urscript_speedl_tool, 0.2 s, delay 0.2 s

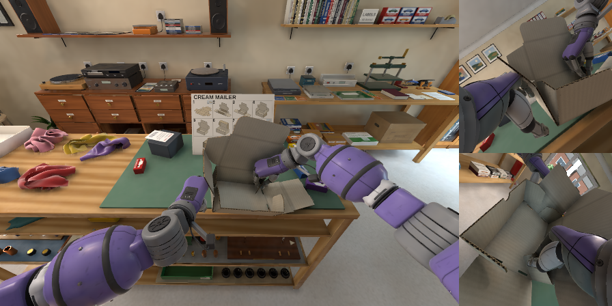R 111 473 422, -11 98 19, -99 -11 0, 0, tips 21 42 124, 17 52 124, 6 45 62, -10 43 56. L -71 434 351, 10 83 56, -15 56 -81, 49, tips 15 -3 125, 14 -90 125, 6 -43 74, -10 -40 65. Base. Head 0 38. Camera 1370, 0 61 79, 100 0 0

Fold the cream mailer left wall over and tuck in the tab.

speedl(in_tool([0.000, 0.000, 0.000, 0.00, 0.00, 0.00]), a=5) # right
rq_move(255) # right
set_thumb([0.000, 0.000, 0.000]) # right
set_index([0.000, 0.000, 0.000]) # right
set_middle([0.000, 0.000, 0.000]) # right
set_ring([0.000, 0.000, 0.000]) # right
speedl(in_tool([0.002, -0.002, 0.002, -0.07, -0.03, 0.01]), a=5) # left
rq_move(117) # left
set_thumb([0.000, 0.000, 0.000]) # left
set_index([0.006, 0.000, 0.004]) # left
set_middle([0.000, 0.000, 0.000]) # left
set_ring([0.000, 0.000, 0.000]) # left
set_base([0.000, 0.000, 0.00])
set_head([0.00, 0.00])
